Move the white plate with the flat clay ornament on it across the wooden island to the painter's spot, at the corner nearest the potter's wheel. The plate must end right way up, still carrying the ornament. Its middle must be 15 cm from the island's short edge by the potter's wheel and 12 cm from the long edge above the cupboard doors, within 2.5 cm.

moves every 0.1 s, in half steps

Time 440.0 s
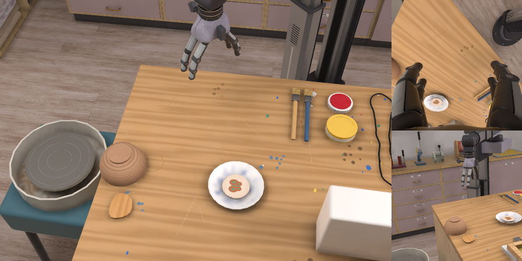C552 R506713475500600500583500556126t518426647i518574647m482574647r482426647e524651492

hold
Rt500498499i500503499m500503499r500497499
Rt500490495i500510495m500510495r500490495
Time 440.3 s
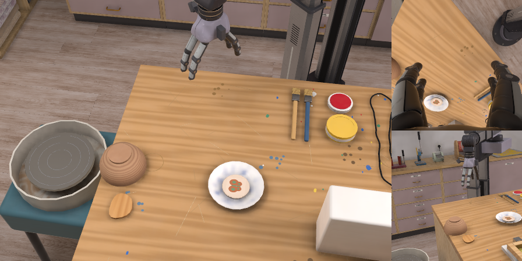C552 R506713475500600500583500556126t518425646i518575646m482575646r482425646e524651492

Rt500481488i500520489m500520489r500480489
Rt500477483i500524484m500524484r500476484
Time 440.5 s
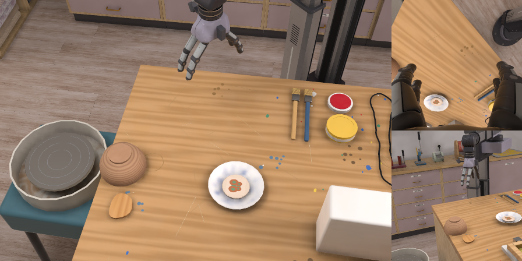C552 R506713475500600500583500556126t518412639i518587640m482587640r482413640e524651492

Rt500482485i500520486m500520486r500480486
Rt500491491
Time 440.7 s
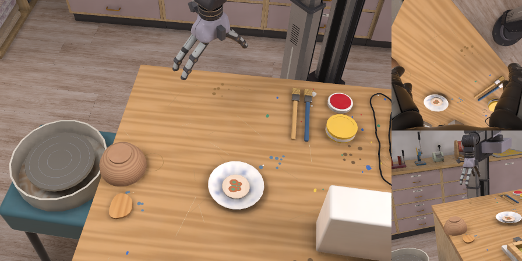C552 R506713475500600500583500556126t518400629i518600631m482600631r482400631e524651492

Ri500505496m500505496r500495496
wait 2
R501500498
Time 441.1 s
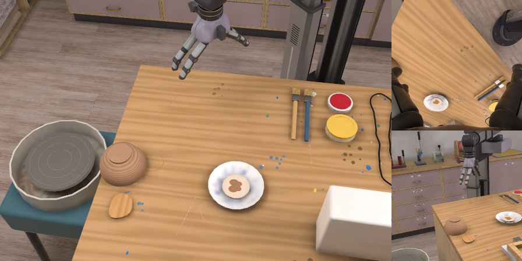C552 R506713475500600500583500556126t518400627i518602629m482602629r482398629e524651492

R501500492
R503500484500502500500
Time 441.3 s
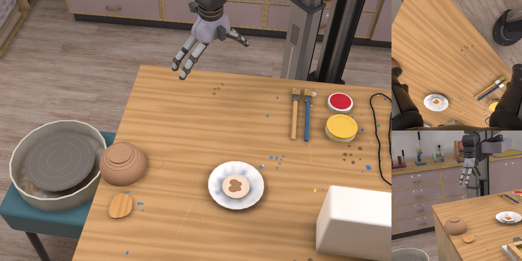C552 R506713474500600500583500556126t518400627i518602629m482602629r482398629e524651491

R504500476500504500500
R506500466500504500500
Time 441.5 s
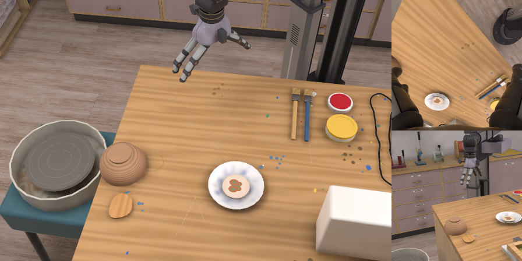C552 R506713472500600500583500555126t518400627i518602629m482602629r482398629e525651488

R507500455500504500500
R510500443500506500500
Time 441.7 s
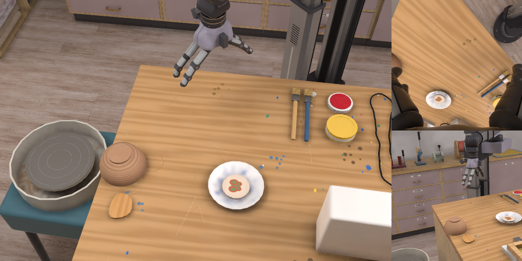C552 R507713467500600500584500554126t518400627i518602629m482602629r482398629e525651484

R512500438500506500500
R513500431500506500500
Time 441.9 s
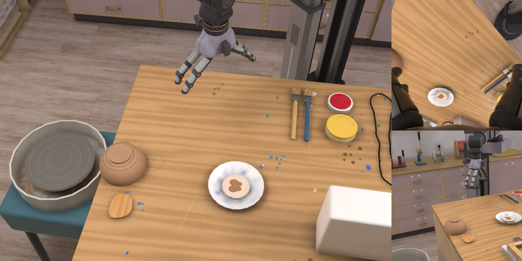C552 R509713460500600500586500552126t518400627i518602629m482602629r482398629e526651478

R515500426500508500500
R516500420498508499500
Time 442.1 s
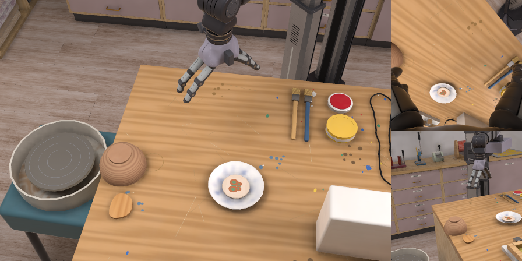C552 R510713452500600501587500549126t518400627i518602629m482602629r482398629e527651470

R515500415498508499500
R516500413500510500500
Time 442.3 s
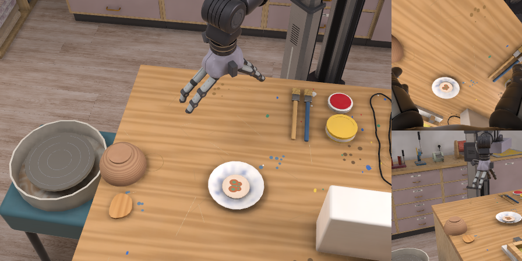C552 R512713442500600500589500546126t518400627i518602629m482602629r482398629e529651461

R515500415500508500500
R515500415500508500500
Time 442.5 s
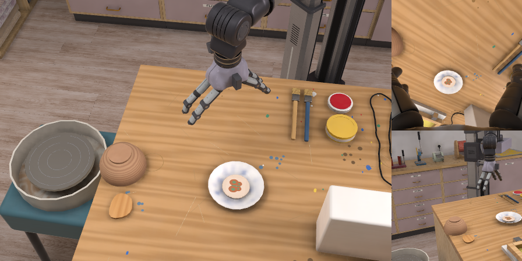C552 R514713433500600500590500543126t518400627i518602629m482602629r482398629e530651452

R515500417500508500500
R514500423498508499500
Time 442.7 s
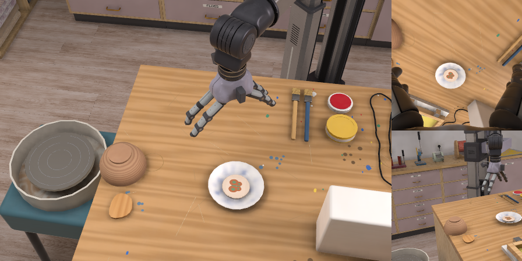C552 R516713424500600501591500540126t518400627i518602629m482602629r482398629e531651443

R511500431498508499500
R510500437500506500500
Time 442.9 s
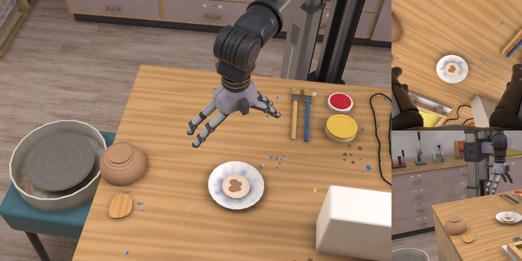C552 R517713416500600500593500538126t518400627i518602629m482602629r482398629e532651436

R512500444500504500500
R510500452499504502500
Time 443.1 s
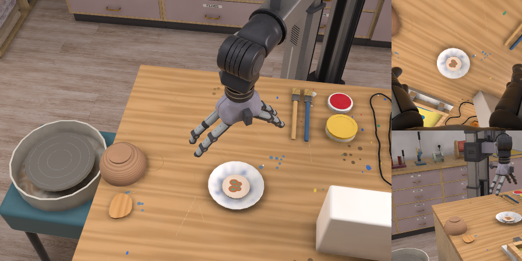C552 R519713409500600501593500536126t518400627i518602629m482602629r482398629e533651430

R505500463497504501500
R504500471498504499500
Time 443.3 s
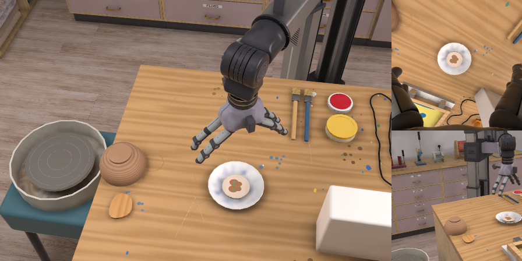C552 R520713405500600500594500534126t518400627i518602629m482602629r482398629e534651426

R504500482
R502500490
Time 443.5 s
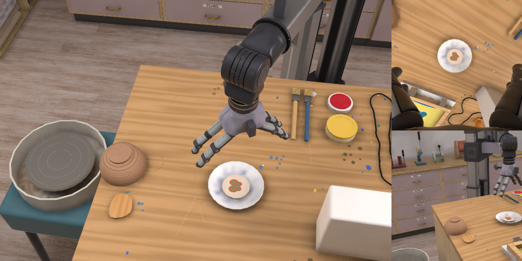C552 R520713403500600500594500534126t518400627i518602629m482602629r482398629e534651424

hold
hold
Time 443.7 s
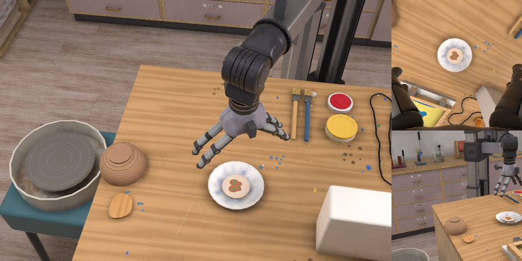C552 R520713403500600500594500534126t518400627i518602629m482602629r482398629e534651424

Rt500501501i500499500m500499500r500501500
Rt500507506i500493504m500493504r500507504
R498500499t500513511i500487508m500487508r500513508
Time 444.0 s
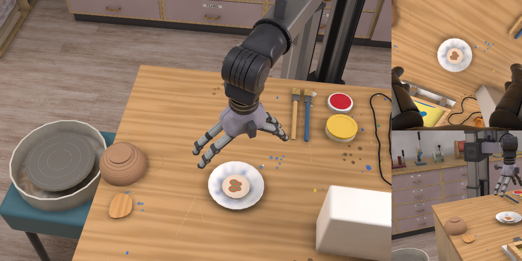C552 R520713403500600500594500534126t518404631i518598631m482598631r482402631e534651424

Ri500487508m500487508r500513508
Rt500507504i500487507m500487507r500513507
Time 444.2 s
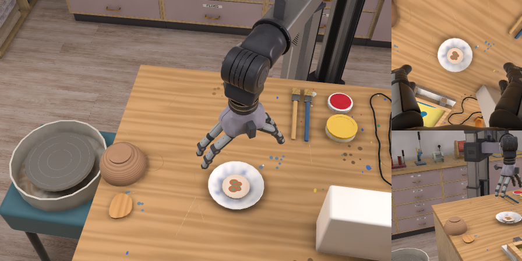C552 R520713402500600500594500534126t518412638i518589637m482589637r482411637e534651423

Rt500501501i500500499m500500499r500500499
Ri500499500m500499500r500501500
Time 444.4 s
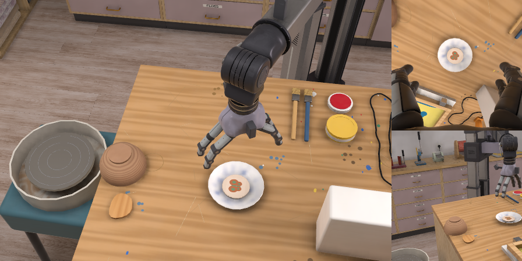C552 R520713402500600500594500534126t518412638i518587637m482587637r482413637e534651423

Rt500511506i500482508m500482508r500518508
Rt500501501i500500501m500500501r500500501
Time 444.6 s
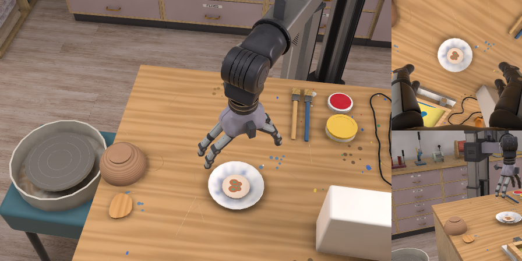C552 R520713402500600500594500534126t518417641i518580641m482580641r482420641e534651423

Rt500507504i500493504m500493504r500507504
Rt500495497i500509496m500509496r500491496
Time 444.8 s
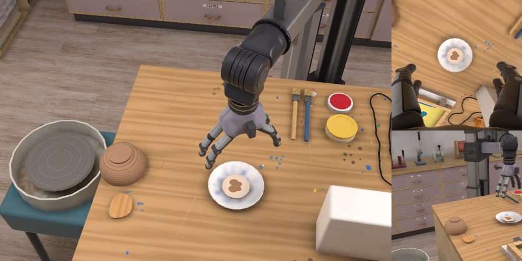C552 R520713402500600500594500534126t518418641i518581641m482581641r482419641e534651423

hold
hold
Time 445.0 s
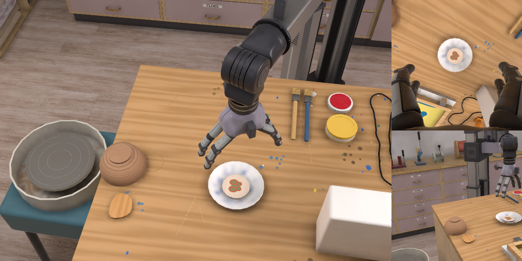C552 R520713402500600500594500534126t518414639i518586639m482586639r482414639e534651423

R498500499t500498499i500502499m500502499r500498499
R497500497
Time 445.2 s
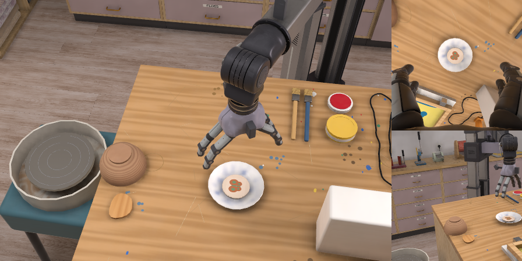C552 R520713402500600500594500534126t518413638i518587639m482587639r482413639e533651423

R495500496
R495500496
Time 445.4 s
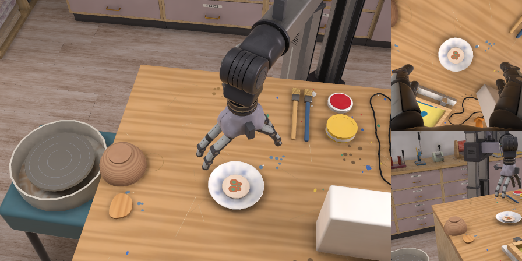C552 R519713402500600500594500534126t518413638i518587639m482587639r482413639e533651423

R497500497
R497500497
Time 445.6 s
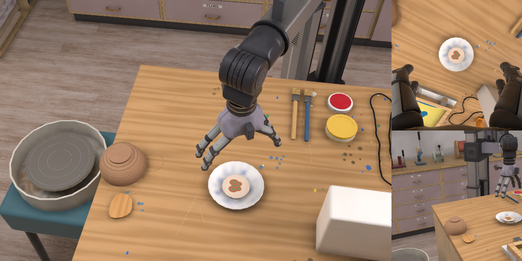C552 R519713401500600500594500534126t518413638i518587639m482587639r482413639e533651423

R498500499
hold
hold
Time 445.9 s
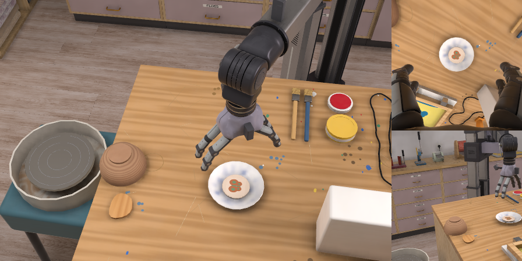C552 R519713401500600500594500534126t518413638i518587639m482587639r482413639e532651422

hold
R500504500
R500514500e501514498
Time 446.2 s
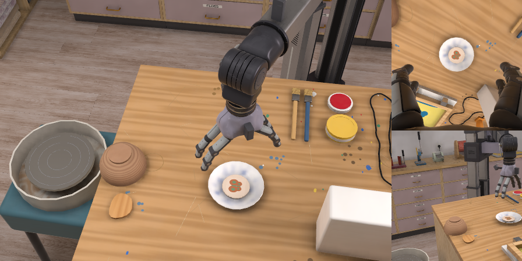C552 R519713401500600500594500534126t518413638i518587639m482587639r482413639e532652422

R500530500e501530498
R500544500e501540498
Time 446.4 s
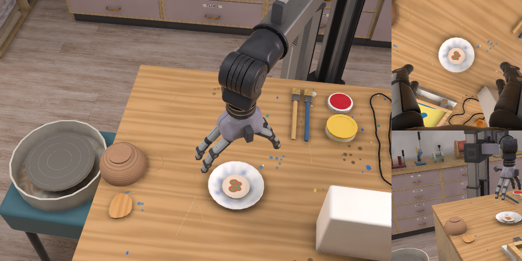C552 R519716401500600500594500534126t518413638i518587639m482587639r482413639e532655422

R500552500e501544498
R500558500e501544498
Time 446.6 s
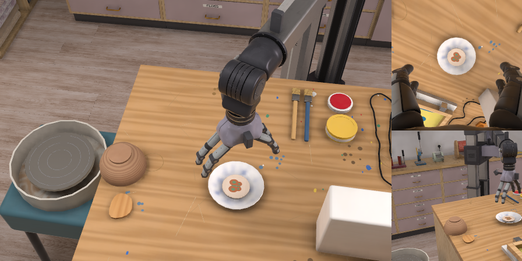C552 R519721401500600500594500534126t518413638i518587639m482587639r482413639e532660422

R500558500e501544498
R500558500e501544498
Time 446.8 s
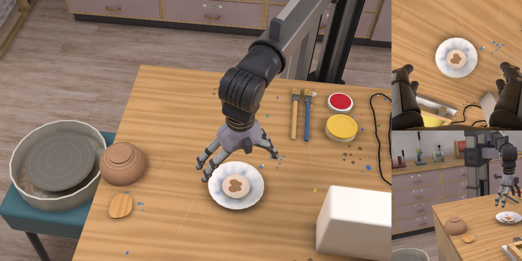C552 R519726401500600500594500534126t518413638i518587639m482587639r482413639e533665422

R500556500e501542498
R500554500e501542498
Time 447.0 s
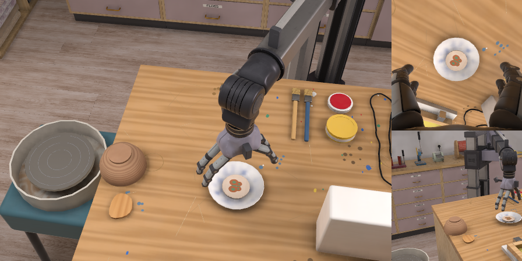C552 R519731401500600500594500534126t518413638i518587639m482587639r482413639e533670422

R500558500e499544497
R500556500e499544497
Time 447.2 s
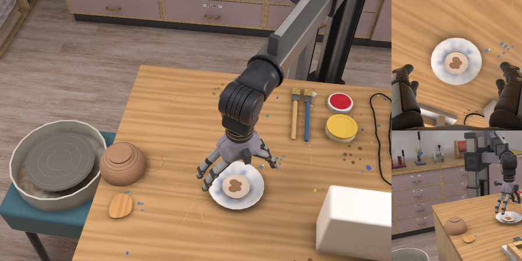C552 R519736401500600500594500534126t518413638i518587639m482587639r482413639e533675422

R500550500e499544497
R500538500e499538497
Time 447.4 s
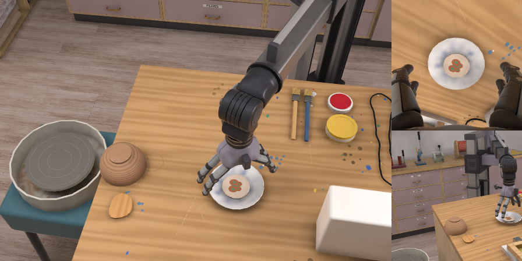C552 R519741401500600500594500534126t518413638i518587639m482587639r482413639e533680422

hold
hold
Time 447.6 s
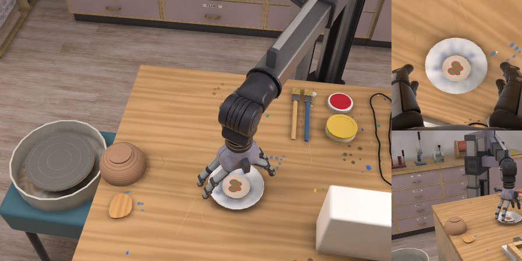C552 R519744401500600500594500534126t518413638i518587639m482587639r482413639e533682422

hold
hold
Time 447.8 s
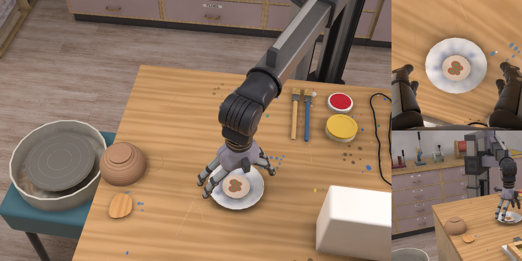C552 R519744401500600500594500534126t518413638i518587639m482587639r482413639e533682422

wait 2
R500502500
R500504500
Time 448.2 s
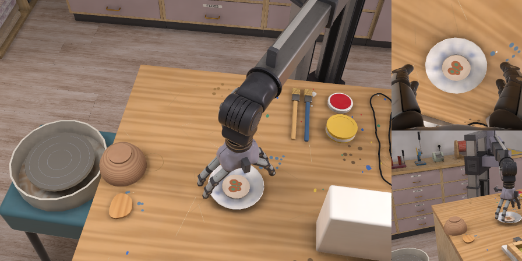C552 R519744401500600500594500534126t518413638i518587639m482587639r482413639e533682422

R500504500
R500504500
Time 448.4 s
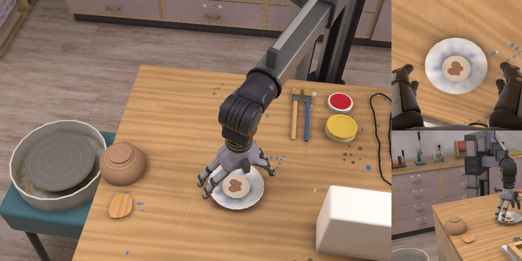C552 R519744401500600500594500534126t518413638i518587639m482587639r482413639e533683422

R500506500
R500508500
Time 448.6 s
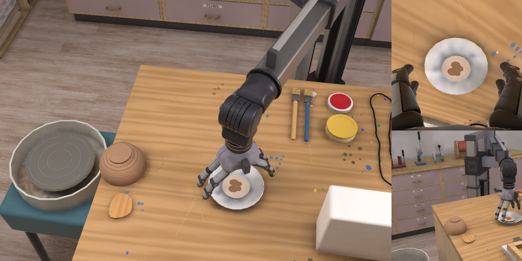C552 R519745401500600500594500534126t518413638i518587639m482587639r482413639e533683422

R498510499
R500510500
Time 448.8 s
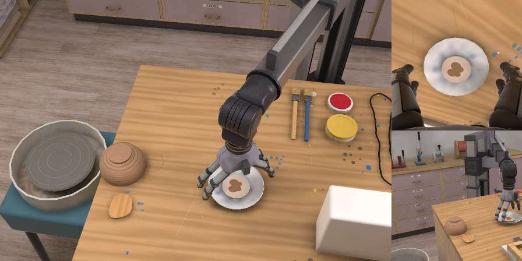C552 R519746401500600500594500534126t518413638i518587639m482587639r482413639e532684422

R500510500
R500508500
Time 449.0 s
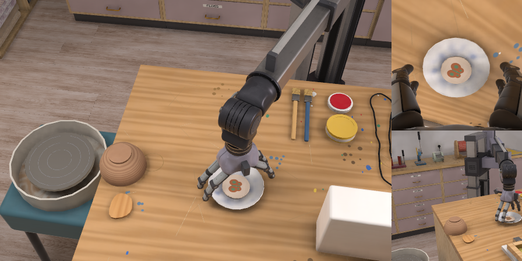C552 R519747401500600500594500534126t518413638i518587639m482587639r482413639e532685422

R500508500
R500510500
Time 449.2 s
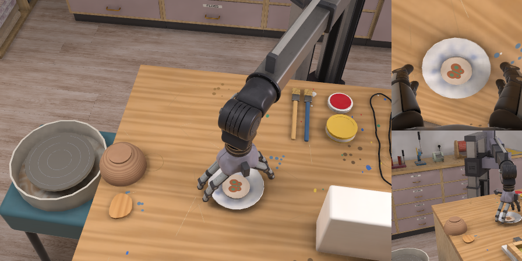C552 R519748401500600500594500534126t518413638i518587639m482587639r482413639e532686422

R500510500
R500508500
